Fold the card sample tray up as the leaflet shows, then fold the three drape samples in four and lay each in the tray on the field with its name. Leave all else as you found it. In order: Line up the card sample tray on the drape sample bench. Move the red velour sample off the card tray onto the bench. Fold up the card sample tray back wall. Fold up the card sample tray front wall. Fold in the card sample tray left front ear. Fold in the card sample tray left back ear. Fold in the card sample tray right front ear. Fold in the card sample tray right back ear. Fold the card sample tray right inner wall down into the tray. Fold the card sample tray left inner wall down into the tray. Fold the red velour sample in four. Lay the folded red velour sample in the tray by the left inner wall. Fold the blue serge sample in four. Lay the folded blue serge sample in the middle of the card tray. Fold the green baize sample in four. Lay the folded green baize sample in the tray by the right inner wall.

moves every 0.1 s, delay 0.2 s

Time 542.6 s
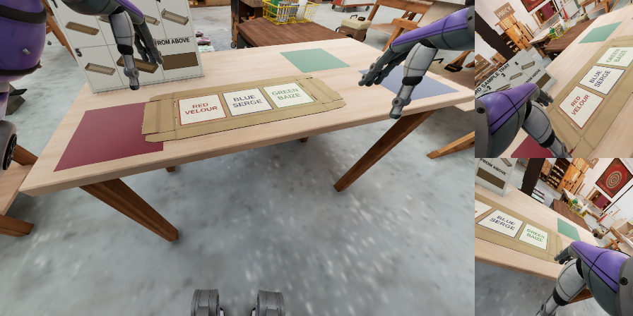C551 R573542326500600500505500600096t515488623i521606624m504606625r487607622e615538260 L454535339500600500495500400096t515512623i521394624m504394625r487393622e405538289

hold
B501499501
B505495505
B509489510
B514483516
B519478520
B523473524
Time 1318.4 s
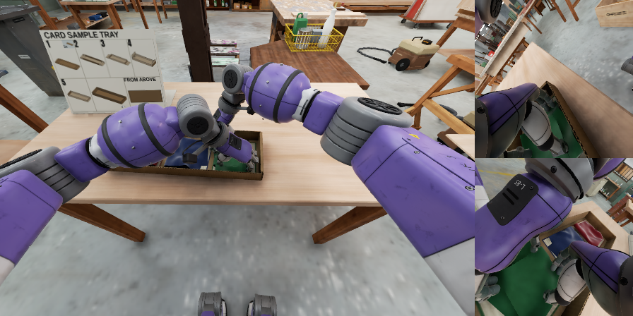C551 R490600345522598505408522468040t515520624i521574625m504574625r487575622e551544301 L499601325488597523401486508070t515496624i521410625m504411625r487410621e415561290

Ri500501500 L503500501
L504500501
Le501497502
hold
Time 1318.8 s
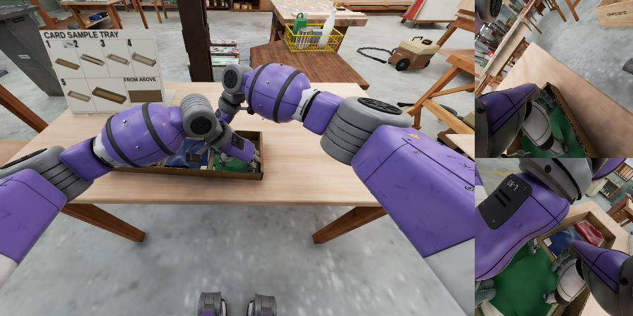C551 R490600345522598505408522468040t515520624i521574625m504574625r487575622e551544301 L501601325488597523401486508070t515496624i521411625m504411625r487410621e416561291

Ri501501500
hold
hold
Ri500501501 L500497500
L499494500
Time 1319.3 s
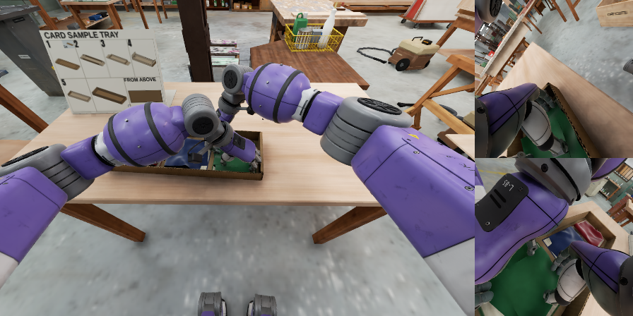C551 R490601345522598505408522468040t515520624i521574625m504574625r487575622e551544301 L501601325488597523401486508070t515496624i521411625m504411625r487410621e416560291

L499491501
L499491502
L499488502
Rm499503501 L498486502
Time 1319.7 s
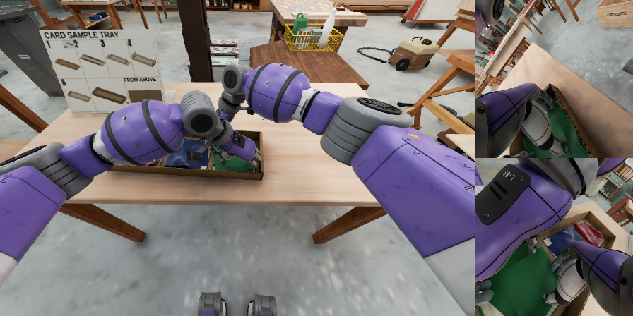C551 R490601345521598505408522468039t515520624i521574626m504574625r487575622e551544301 L501598325488597523401486508070t515496624i521411625m504411625r487410621e416559291

L497485502
L497484502
Rm500503501 L497484502
L497485501
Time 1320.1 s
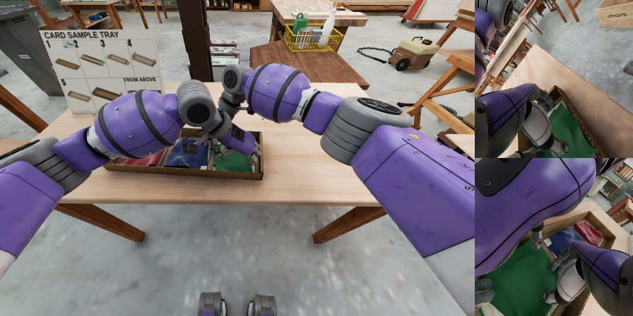C551 R490601345521598505408522468039t515520624i521574626m504574625r487575622e551544301 L500592326488597523401486508070t515496624i521411625m504411625r487410621e416556293

Ri500502500 L498490501
hold
hold
hold
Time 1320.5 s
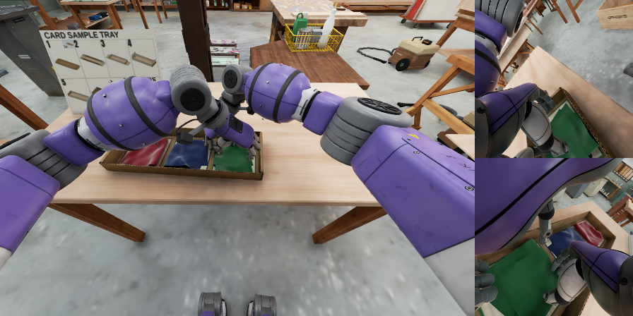C551 R490601345521598505408522468040t515520624i521574626m504574625r487575622e551544301 L499587326488597523401486508070t515496624i521411625m504411625r487410621e415554293

Lm500511500r500511500
Lm499507502r498509502
Lm500513498r498513499
Lm501513497r499513498
Ri500501500 Lm501513497r500513498
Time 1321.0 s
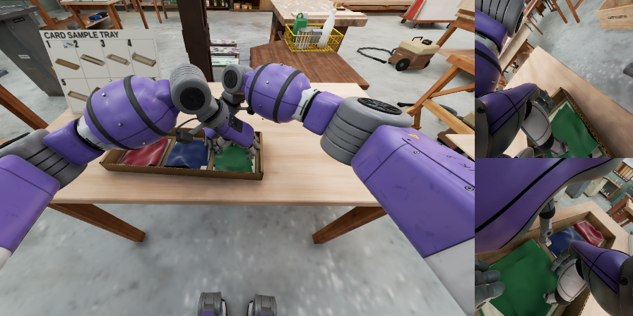C551 R490601345521598505408522468040t515520624i521574625m504574625r487575622e551544301 L499587326488597523401486508066t515496624i521411625m503418626r487418622e415554293

Lm501512496r501512497
Lm501512495r501512496
Lm500512494r502512495
Rm501503501 Lm500511494r502511495
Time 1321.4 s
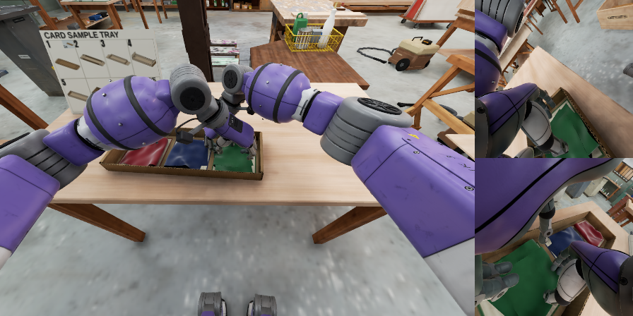C551 R490601345521598505408522468040t515520624i521574625m504574625r487575622e551544301 L499587326488597523401486508058t515496624i521411625m505436621r486436619e415554293

Lm500511493r502511494
Lm500510493r501510494
Ri501501500 Lm500510492r501510493
Rm500503501 Lt499504500m501509492r501509493
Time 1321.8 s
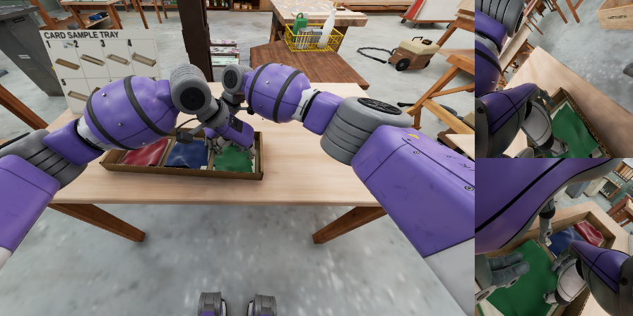C551 R490601345521598505408522468040t515520624i521574625m504574625r487575622e551544301 L499587326488597523401486508050t515496624i521411625m505450613r489451612e415554293

Lt498510500m501508491r501509492
Ri500501500 Lt498513499m500508491r501508492
Rm499503501 Lt498512498m500507491r501508491
Lt498513496m500506490r501507491
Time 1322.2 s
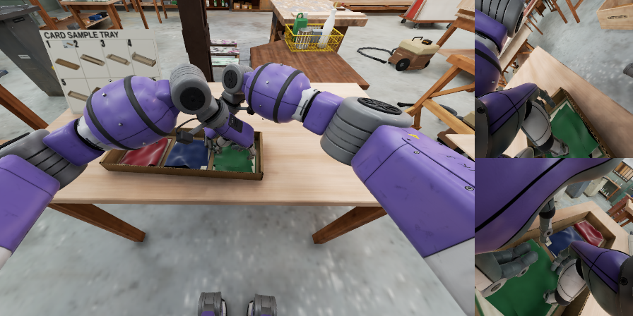C551 R490601345521598505408522469040t515520624i522574625m505574625r487575622e551544301 L499587326488597523401486508049t514500625i521411625m505461604r490461604e415554293

Lt498511496m500506490r501506491
R501502500 Lm500505490r501506490
Ri500501500 Lm500503492r501505490
Lm500501494r501504491
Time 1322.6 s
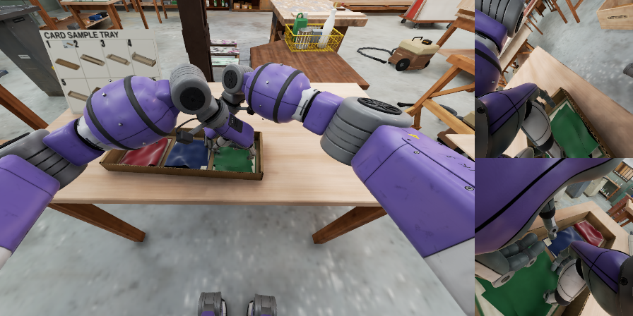C551 R490601345521598505408522468040t515520624i521574625m504574625r487575622e551544301 L499587326488597523401486508062t511518620i521411625m505470589r491471590e415554293

Ri499501500 Lm500500495r500502493
Lm500499496r500500495
Lm500499496r500499496
Lm500498496r500499496
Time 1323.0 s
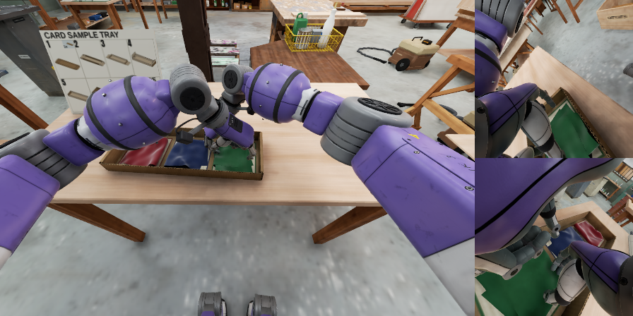C551 R490601345521598505408522468040t515520624i521575625m504574625r487575622e551544301 L499587326488597523401486508063t511519620i521411625m505472581r492476579e415554293

Ri500501501 L500501500r500499496
L499507500m500498497r500499496
Rm500504500 L498514499m500498497r500498497
Ri501501500m501504500 L497517498m500498496r500498497
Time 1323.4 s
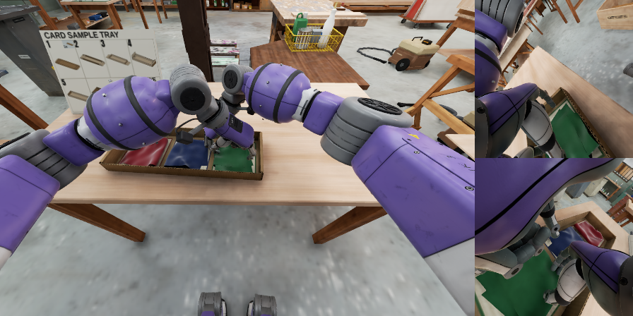C551 R490601345521598505408522468040t515520624i521574626m504574625r487575622e551544301 L499588326488597523401486508064t511520620i521411625m505470576r492474573e415555293

L498517498m500498496r500498497
L498517498m500498497r499498497
Rm500502501 L498517498m500498497r499498497
L498513499m500497497r500498497
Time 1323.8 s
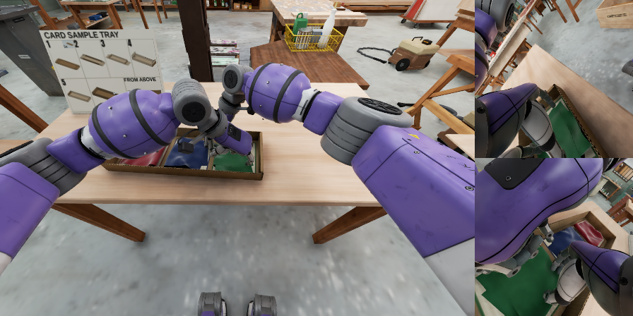C551 R490601345521598505408522469040t515520624i521575625m504575625r487575622e551544301 L498594326488597523401486508066t511520620i521411625m505467571r492472570e414557291

L499509500r500498497
L500507501m500497497r500498497
Rm500502501 L500506501m500497497r500498497
Ri499500500 L501504502r500498497
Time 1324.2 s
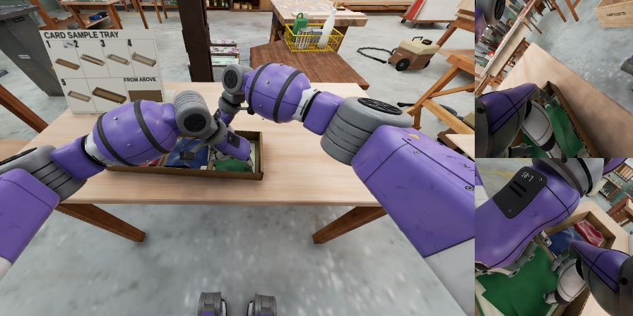C551 R490601345521598505408522469040t515520624i521575625m504575625r487575622e551544301 L498599325488597523401486508067t511520620i521411625m505464568r491469565e413560290

L502502503501501500500m500498498r499497497
Rm499501501 L503501503
L503500504501500500500m500499499r499497498
L503500504501500500500r500497498
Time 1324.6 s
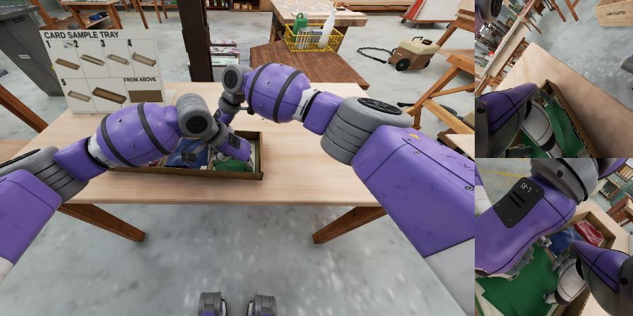C551 R490601345521598505408522468040t515520624i521574625m504575625r487575622e551544301 L499601326489596524401486509069t511520620i521411625m505460564r490466561e414560290

Ri501500500m500502501 L503500504501500500500r500497498
L502500504501500500500
L502500504501500500500
Ri500501500 L503501503501500500500
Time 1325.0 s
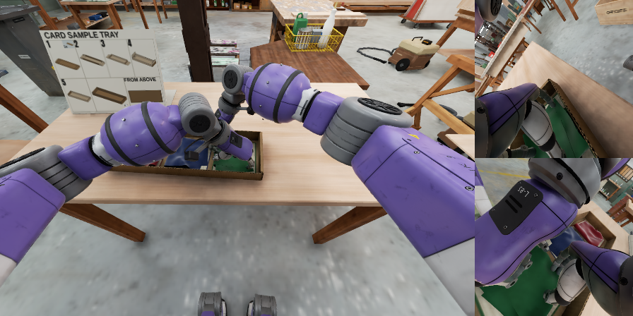C551 R490601345521598505408522468039t515520624i521574625m504574625r487575622e551544301 L500601328489596525401486509069t511520620i521411625m505460564r490462559e415560290

L503501503501500500500
Rm500502501
hold
L500500501
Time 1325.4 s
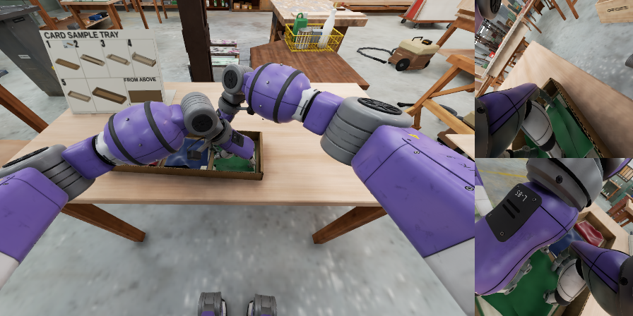C551 R490601345521598505408522468039t515520624i521574625m504574625r487575622e551544301 L501601329489596527401486509069t511520620i521411625m505460564r490462559e416561291

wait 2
L500498500
L501496500
L501494500
Ri500501501m501502501 L500494500
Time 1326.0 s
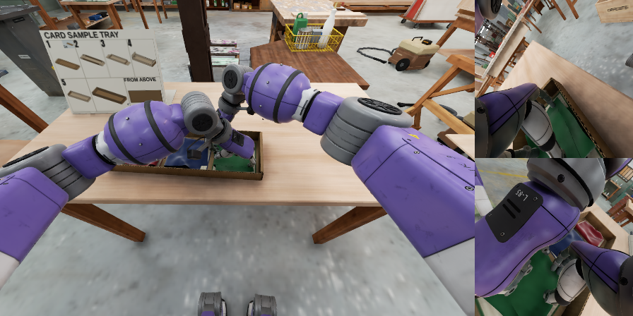C551 R490601345521598505408522468039t515520624i521574625m504574625r487575622e551544301 L501600329489596527401486509069t511520620i521411625m505460564r490462559e417560291

L496495499497500500500
L492498497494499500500
Rm500502501 L490500496492499501500
L490500495492499501500
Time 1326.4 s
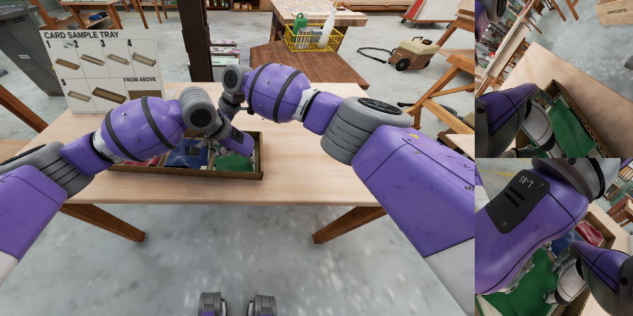C551 R490600345521598505408522468040t515520624i521574626m504574625r487575622e551544301 L500598329489596524401486509069t511520620i521411625m505460564r490462559e416559291

L490499495492499501500
L490500494491498501500
Ri500502500 L490500494491498501500e495495499
L490500495492499500500
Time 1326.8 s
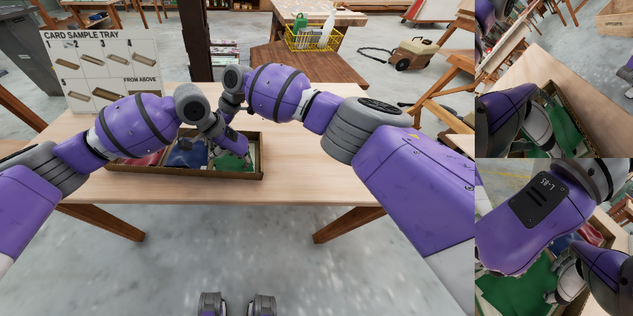C551 R490600345521598505408522468039t515520624i521574626m504574626r487575622e551544301 L496598326487598513401486509069t511520620i521411625m505460564r490462559e415559291

Ri500502499 L493500497494500500500
Rm499502500
hold
Ri500501500
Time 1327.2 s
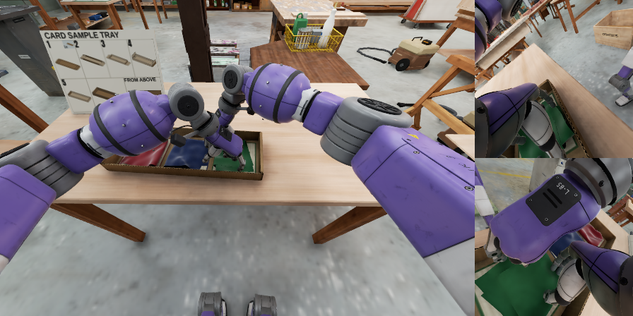C551 R490601345521598505408522468040t515520624i521575625m504574625r487575622e551544301 L492598324486599503401486509069t511520620i521411625m505460564r490462559e413557290

hold
Rm500501501 L500501500
L500501499498499500500
L500502498496499500500
Ri500500501 L501502497495499501500
L501502497494499501500
